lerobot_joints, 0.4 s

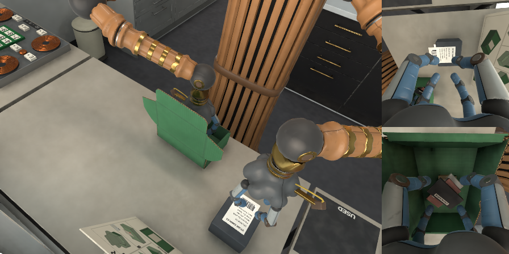R joints 26 73 -120 122 58 -75 -26, 413 -2 50, 0 0 -100, -66 75 0, 102, tips 0 -60 179, 60 0 179, 0 62 179, -61 0 179. L joints 63 69 -90 113 70 -97 -90, 614 316 209, 0 0 -100, 75 66 0, 50, tips 0 35 179, 34 0 179, 0 -34 178, -34 0 179. Torso joints 515. Base. Camera 988 280 871, -56 -29 -78, -56 82 10
{"right_j1.pos": 25.9, "right_j2.pos": 72.9, "right_j3.pos": -120.4, "right_j4.pos": 121.9, "right_j5.pos": 58.1, "right_j6.pos": -75.1, "right_j7.pos": -26.3, "right_grip.pos": 52, "right_thumb_x.pos": 0.0, "right_thumb_y.pos": -60.3, "right_thumb_z.pos": 178.6, "right_index_x.pos": 60.4, "right_index_y.pos": 0.0, "right_index_z.pos": 178.7, "right_middle_x.pos": 0.0, "right_middle_y.pos": 61.8, "right_middle_z.pos": 178.7, "right_ring_x.pos": -61.4, "right_ring_y.pos": -0.2, "right_ring_z.pos": 178.6, "left_j1.pos": 63.1, "left_j2.pos": 69.3, "left_j3.pos": -90.4, "left_j4.pos": 112.8, "left_j5.pos": 70.5, "left_j6.pos": -97.5, "left_j7.pos": -90.3, "left_grip.pos": 25, "left_thumb_x.pos": 0.0, "left_thumb_y.pos": 34.8, "left_thumb_z.pos": 178.8, "left_index_x.pos": 34.2, "left_index_y.pos": 0.3, "left_index_z.pos": 178.9, "left_middle_x.pos": 0.3, "left_middle_y.pos": -34.4, "left_middle_z.pos": 178.3, "left_ring_x.pos": -34.4, "left_ring_y.pos": 0.1, "left_ring_z.pos": 178.6, "t1.pos": 514.9, "forward.pos": 0.0, "left.pos": 0.0, "turn_left.pos": 0.0}

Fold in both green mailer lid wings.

{"right_j1.pos": 26.8, "right_j2.pos": 74.4, "right_j3.pos": -118.9, "right_j4.pos": 124.6, "right_j5.pos": 59.7, "right_j6.pos": -76.6, "right_j7.pos": -25.8, "right_grip.pos": 52, "right_thumb_x.pos": 0.0, "right_thumb_y.pos": -59.9, "right_thumb_z.pos": 178.3, "right_index_x.pos": 60.4, "right_index_y.pos": 0.0, "right_index_z.pos": 179.0, "right_middle_x.pos": 0.0, "right_middle_y.pos": 59.9, "right_middle_z.pos": 178.7, "right_ring_x.pos": -59.7, "right_ring_y.pos": -0.2, "right_ring_z.pos": 178.8, "left_j1.pos": 63.1, "left_j2.pos": 69.3, "left_j3.pos": -90.4, "left_j4.pos": 112.8, "left_j5.pos": 70.4, "left_j6.pos": -97.5, "left_j7.pos": -90.3, "left_grip.pos": 26, "left_thumb_x.pos": 0.0, "left_thumb_y.pos": 35.4, "left_thumb_z.pos": 179.5, "left_index_x.pos": 34.1, "left_index_y.pos": 0.4, "left_index_z.pos": 178.9, "left_middle_x.pos": 0.3, "left_middle_y.pos": -34.7, "left_middle_z.pos": 178.4, "left_ring_x.pos": -34.1, "left_ring_y.pos": 0.1, "left_ring_z.pos": 178.4, "t1.pos": 515.0, "forward.pos": 0.1, "left.pos": 0.0, "turn_left.pos": 0.0}
